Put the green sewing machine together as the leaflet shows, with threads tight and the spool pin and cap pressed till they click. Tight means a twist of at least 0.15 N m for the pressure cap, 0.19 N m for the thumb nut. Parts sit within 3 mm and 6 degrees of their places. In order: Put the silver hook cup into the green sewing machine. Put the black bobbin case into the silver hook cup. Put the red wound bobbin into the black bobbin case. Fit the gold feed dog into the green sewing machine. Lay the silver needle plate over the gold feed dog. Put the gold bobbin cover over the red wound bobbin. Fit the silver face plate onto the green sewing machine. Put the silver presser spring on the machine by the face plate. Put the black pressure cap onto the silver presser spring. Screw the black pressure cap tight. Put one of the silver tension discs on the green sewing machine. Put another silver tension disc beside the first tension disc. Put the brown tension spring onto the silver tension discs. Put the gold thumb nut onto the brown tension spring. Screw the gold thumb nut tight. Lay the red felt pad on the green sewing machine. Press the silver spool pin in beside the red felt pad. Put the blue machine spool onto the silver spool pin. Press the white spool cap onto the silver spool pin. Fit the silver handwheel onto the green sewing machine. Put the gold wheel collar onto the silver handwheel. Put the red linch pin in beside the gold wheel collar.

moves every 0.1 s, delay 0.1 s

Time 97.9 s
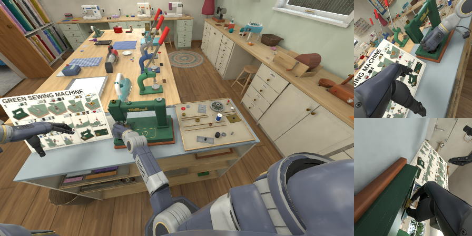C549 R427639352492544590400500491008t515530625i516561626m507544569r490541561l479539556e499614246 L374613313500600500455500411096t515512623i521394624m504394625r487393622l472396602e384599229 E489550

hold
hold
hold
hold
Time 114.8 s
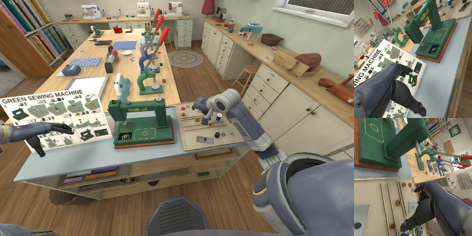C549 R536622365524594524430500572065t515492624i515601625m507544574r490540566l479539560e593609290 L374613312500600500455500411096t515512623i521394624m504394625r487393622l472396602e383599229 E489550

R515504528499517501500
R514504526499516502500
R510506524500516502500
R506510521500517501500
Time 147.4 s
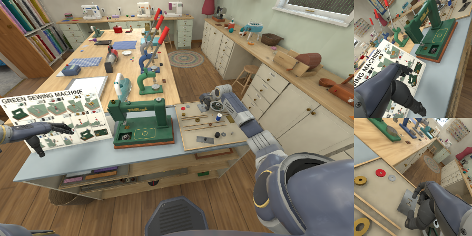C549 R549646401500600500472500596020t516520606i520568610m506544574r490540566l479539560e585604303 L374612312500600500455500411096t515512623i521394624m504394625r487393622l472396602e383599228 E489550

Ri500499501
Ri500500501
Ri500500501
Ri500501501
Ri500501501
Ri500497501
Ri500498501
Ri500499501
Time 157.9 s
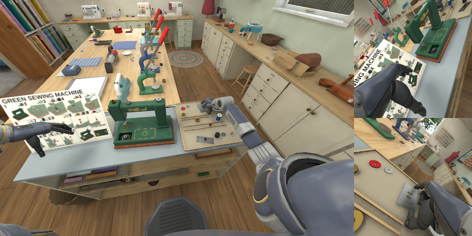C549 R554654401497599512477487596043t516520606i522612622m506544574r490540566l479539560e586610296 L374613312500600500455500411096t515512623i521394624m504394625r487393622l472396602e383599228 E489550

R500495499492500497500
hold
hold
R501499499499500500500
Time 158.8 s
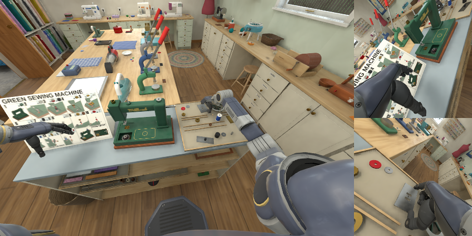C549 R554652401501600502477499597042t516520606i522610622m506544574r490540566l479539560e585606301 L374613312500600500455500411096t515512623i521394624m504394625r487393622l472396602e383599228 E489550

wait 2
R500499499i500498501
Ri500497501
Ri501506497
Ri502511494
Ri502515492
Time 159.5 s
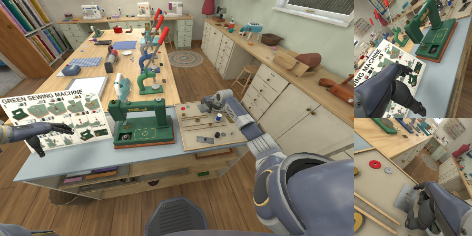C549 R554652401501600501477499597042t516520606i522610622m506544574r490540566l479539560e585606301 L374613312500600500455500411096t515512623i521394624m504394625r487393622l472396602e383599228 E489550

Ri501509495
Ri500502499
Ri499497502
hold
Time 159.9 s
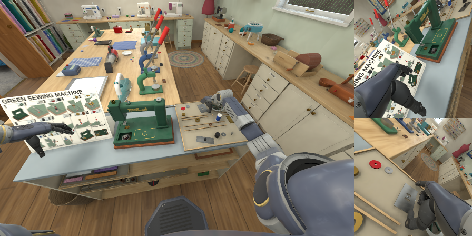C549 R554652401501600501477499597048t516520606i523623616m506544574r490540566l479539560e585606301 L374613312500600500455500411096t515512623i521394624m504394625r487393622l472396602e383599228 E489550

hold
hold
hold
R501501497504500501500
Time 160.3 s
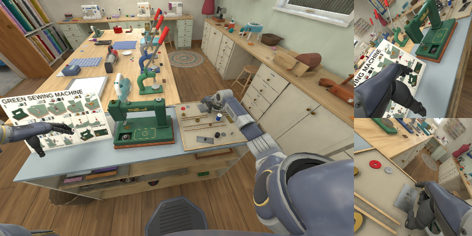C549 R554652401501600501477499597047t516520606i523620617m506544574r490540566l479539560e585606301 L374613312500600500455500411096t515512623i521394624m504394625r487393622l472396602e383599228 E489550

R501502495508500502500
R500502495510500503500
R500502495509500503500
R501503496505500502500
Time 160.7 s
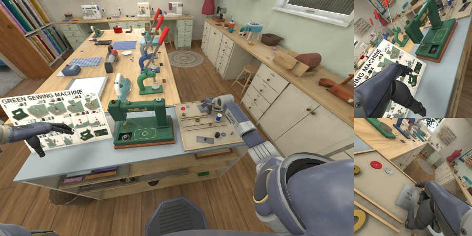C549 R553653400497599514477486596047t516520606i523620617m506544574r490540566l479539560e586612294 L374613312500600500455500411096t515512623i521394624m504394625r487393622l472396602e383599228 E489550

R501503498
R501503500
R501503500
R500502501
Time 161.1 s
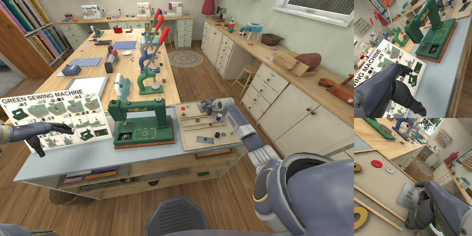C549 R554654400496599515477484596047t516520606i523620617m506544574r490540566l479539560e586613293 L374613312500600500455500411096t515512623i521394624m504394625r487393622l472396602e383599228 E489550

R499501502
R499501502
hold
hold
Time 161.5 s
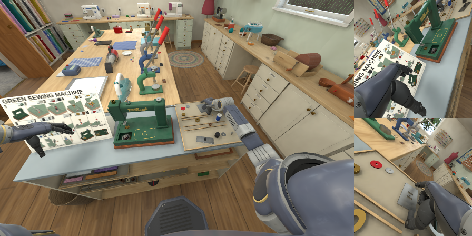C549 R553654401496599515477485596047t516520606i523620617m506544574r490540566l479539560e585612294 L374613312500600500455500411096t515512623i521394624m504394625r487393622l472396602e383599229 E489550

hold
Ri499493504
Ri498485507
Ri499485506
Ri499489504
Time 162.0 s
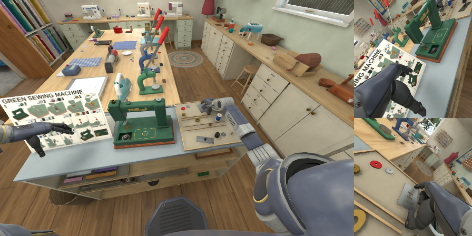C549 R553654401496599515477484596043t516520606i521612622m506544574r490540566l479539560e585612294 L374613312500600500455500411096t515512623i521394624m504394625r487393622l472396602e383599229 E489550

R501502499i499483505
Ri500488504
hold
hold
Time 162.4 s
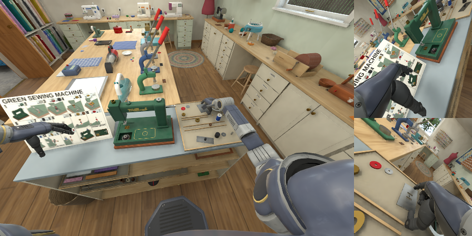C549 R553654401496599516477484596042t516519606i522609623m506544574r490540566l479539560e585612294 L374613312500600500455500411096t515512623i521394624m504394625r487393622l472396602e383599229 E489550

hold
R501501498496500499500e503492508
R501498499492500497500e503487514
R501496500491500497500e499486517
R501496500492500498500
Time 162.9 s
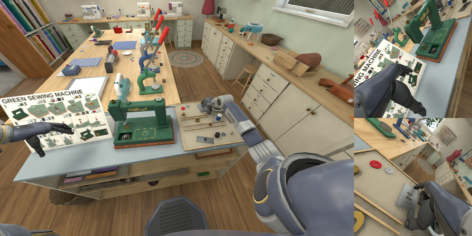C549 R553653401499600509477491597043t516519607i522610623m506544574r490540566l479539560e586609296 L374612312500600500455500411096t515512623i521394624m504394625r487393622l472396602e383599228 E489550

R501497499495500498500
hold
R501500498499500500500
hold
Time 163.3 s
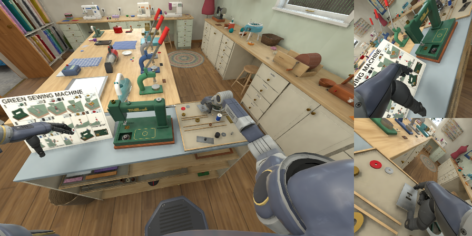C549 R554652401500600504477497597043t517519607i522609623m506544574r490540566l479539560e586607300 L374613312500600500455500411096t515512623i521394624m504394625r487393622l472396602e383599228 E489550

hold
R501500494
R501499487
R501500480
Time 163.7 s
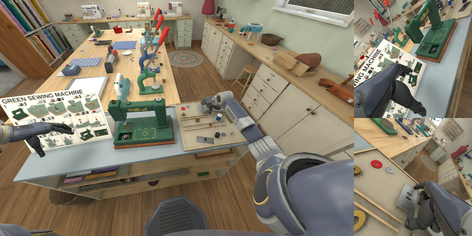C549 R554652398500600504477497597043t516519607i522609623m506544574r490540566l479539560e587608298 L374613312500600500455500411096t515512623i521394624m504394625r487393622l472396602e383599228 E489550

R501501475
R501501474
R500500478
R500500487
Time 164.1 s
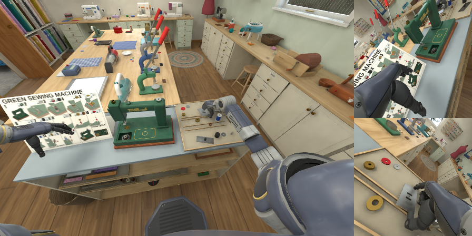C549 R554652389500600504477496597043t516519607i522609623m506544574r490540566l479539560e588612291 L374613312500600500455500411096t515512623i521394624m504394625r487393622l472396602e383599228 E489550

hold
hold
hold
hold
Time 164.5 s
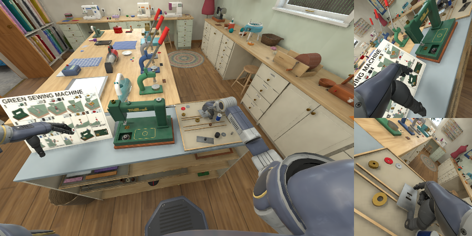C549 R554652387500600504477497597042t516519607i522609623m506544574r490540566l479539560e588614289 L374613312500600500455500411096t515512623i521394624m504394625r487393622l472396602e383599229 E489550

R500502494501500500500
R500502490504500501500e502507487
R500502488505499502500
R500502488504499501500
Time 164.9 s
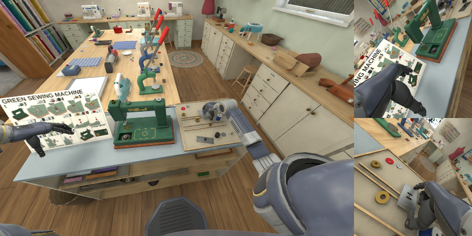C549 R554652385498600509477491597040t516520606i521606624m506544574r490540566l479539560e589616283 L374613312500600500455500411096t515512623i521394624m504394625r487393622l472396602e383599228 E489550

R500502487504500501500
R499501489504500502500
R499501493502500501500
Ri500493502
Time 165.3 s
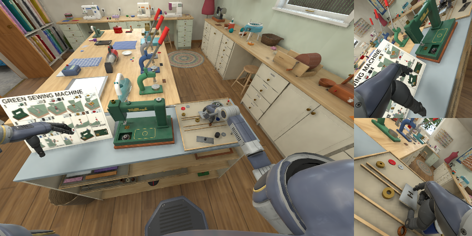C549 R553652381497599515477485596038t516520606i521603625m506544574r490540566l479539560e587621277 L374613312500600500455500411096t515512623i521394624m504394625r487393622l472396602e383599229 E489550

Ri500491502
hold
Ri500492502
hold
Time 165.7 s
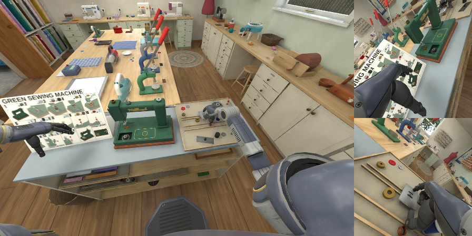C549 R553652381497599515478485596037t516520606i521601625m506544574r490540566l479539560e587621276 L374613312500600500455500411096t515512623i521394624m504394625r487393622l472396602e383599229 E489550

hold
R501499499494499498500
R500497500489500497500
R500498500491500498500
hold
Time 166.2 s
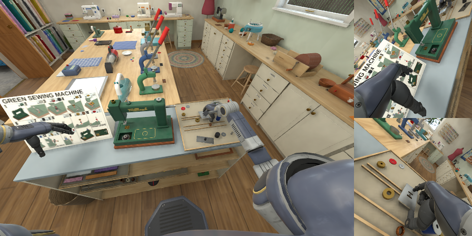C549 R553651381499600507477493597037t516520606i520601625m506544574r490540566l479539560e589618281 L374613312500600500455500411096t515512623i521394624m504394625r487393622l472396602e383599229 E489550

hold
hold
R500502496
R500501494
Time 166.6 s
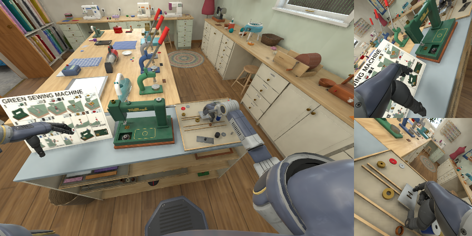C549 R553650381499600505477495597037t516520606i521601625m506544574r490540566l479539560e589617282 L374613312500600500455500411096t515512623i521394624m504394625r487393622l472396602e383599229 E489550

R501502493
R501501494
R501499496
R500497497
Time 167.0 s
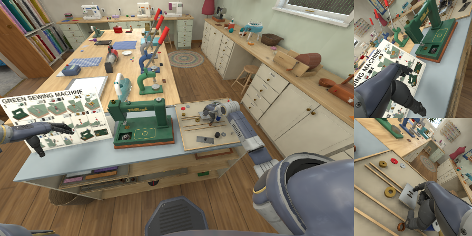C549 R553650379499600505477495597037t516520606i520601626m506544574r490540566l479539560e589618281 L374613312500600500455500411096t515512623i521394624m504394625r487393622l472396602e383599229 E489550

R500495499
R500493500
R499489502
R497487503
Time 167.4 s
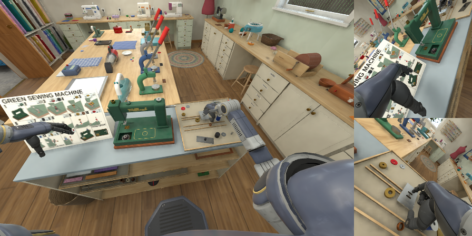C549 R553647379499600504477496597034t516520606i521595627m506544574r490540566l479539560e590616282 L374613312500600500455500411096t515512623i521394624m504394625r487393622l472396602e383599228 E489550

R498491502
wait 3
Rt500500501
Rt502495508i499503499
Rt503485516i497507498
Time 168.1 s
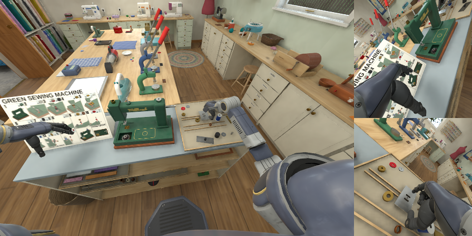C549 R552645380499600504477496597034t516520606i521595627m506544574r490540566l479539560e590615284 L374613312500600500455500411096t515512623i521394624m504394625r487393622l472396602e383599228 E489550

Rt498475516i495510497
Rt496475509i496508498
Rt498482501
Rt500493499
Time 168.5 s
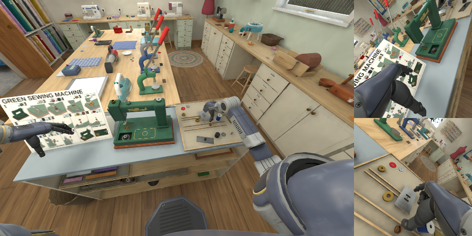C549 R552645380499600504477496597062t516496624i516604624m506544574r490540566l479539560e590616284 L374613312500600500455500411096t515512623i521394624m504394625r487393622l472396602e383599228 E489550

Rt500496499
hold
Rt499504501i499498500
R500500499501500498500t500509502i500496501l500500499
R499500500501500496500t500505501i500499500
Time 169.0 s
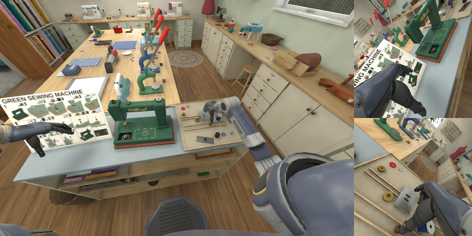C549 R552645380500600504477496597067t515490624i515601625m506544574r490540566l479539560e590616284 L374613312500600500455500411096t515512623i521394624m504394625r487393622l472396602e383599228 E489550

R498500501501501493500t500508502i500495501m500500499r500500499
R498500501501501490500t500499500i500503499m501500500r499500500
R496501501502501488500m501500500
R496501502502501487500m500500501e497494512
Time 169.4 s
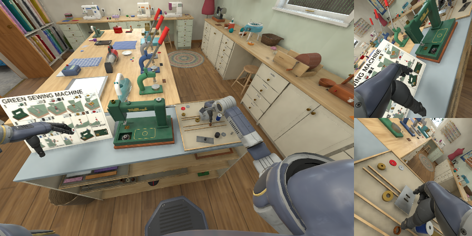C549 R551645381512599506477497597058t515496625i515594627m507544574r490540566l479539559e589615287 L374613312500600500455500411096t515512623i521394624m504394625r487393622l472396602e383599228 E489550

R495501502502501486500m499500500e497493514
R496501502503502485500r501500500
R496502502503502485500
R495501502502502485500
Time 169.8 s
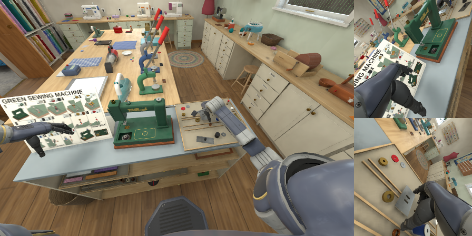C549 R550646382533594509479498598061t515494625i515597626m506544574r490540566l478539559e586613292 L374613312500600500455500411096t515512623i521394624m504394625r487393622l472396602e383599228 E489550

R495501502502501485500
R496502501503501485500
R496503501503501485500
R496503502502502486500
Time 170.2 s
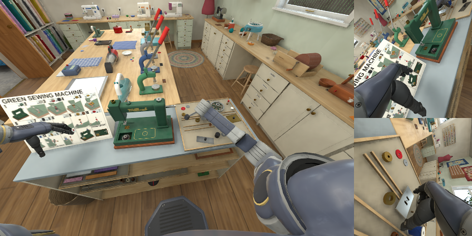C549 R549646383552585511481499598061t515494625i516597626m506544574r490540566l479539559e583611297 L374613312500600500455500411096t515512623i521394624m504394625r487393622l472396602e383599228 E489550

R497502502502502486500
R497501501502501486500e488493515
R496502501502501487500
R497502501502501490500
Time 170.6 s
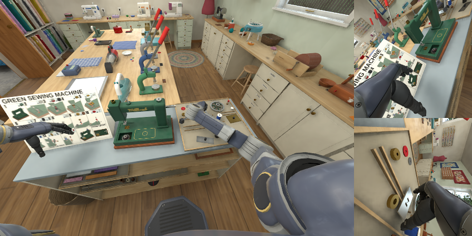C549 R548647384569571512483500599061t515494625i516597626m506544574r490540566l479539559e578609302 L374613312500600500455500411096t515512623i521394624m504394625r487393622l472396602e383599228 E489550

R498501501501501493500
R499500500501500495500
R500500500501500497500
R501500499
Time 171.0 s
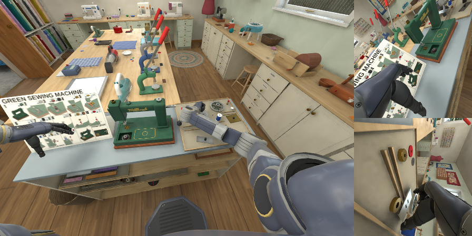C549 R546647385578562513484500599061t515494625i516597626m506544574r490540566l479539559e574608306 L374613312500600500455500411096t515512623i521394624m504394625r487393622l472396602e383599228 E489550

hold
hold
hold
R501504499t500502500i499500499
R500507499t500510502i500494501m500500499r500500499
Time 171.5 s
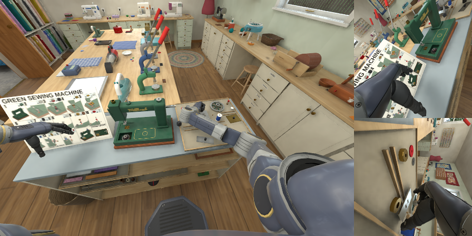C549 R546647385578561513484500599061t515494625i515597626m506544574r490540566l479539559e574608306 L374613312500600500455500411096t515512623i521394624m504394625r487393622l472396602e383599228 E489550

R499507499t500502500i500503499m501500500r499500500
R500505499t500509501i500497500m500500499r500500499
R500504499t502524501i501482501m500500497r500500498l500500498
Rt502540498i502464498r500500497l501500497
